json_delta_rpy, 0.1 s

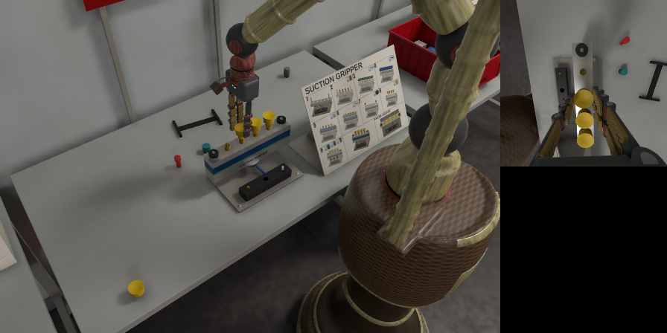R 497 205 207, 0 4 -100, 99 -13 0, 37. Base. Camera -195 831 1018, 50 -48 -72, -70 -72 -1

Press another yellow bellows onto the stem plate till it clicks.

{"arm": {"position": {"x": 0.3, "y": 0.1, "z": -2.6}, "grip": 0.18}}
